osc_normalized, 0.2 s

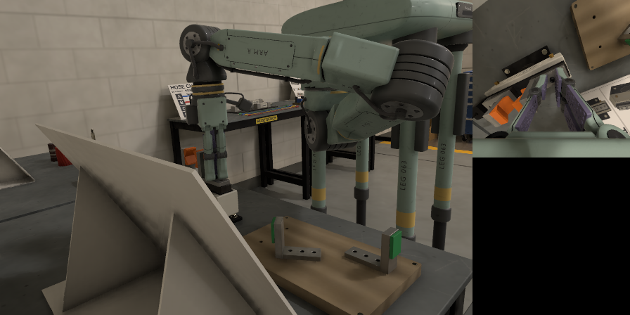R 565 -36 127, 0 0 -100, 41 91 0, 14. Base. Camera 934 523 315, -59 -77 -24, -78 62 -7

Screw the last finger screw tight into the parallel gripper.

[0.004, -0.003, -0.003, 0.004, 0.001, 0.565, 0.77, 0.000, 0.000, 0.000]
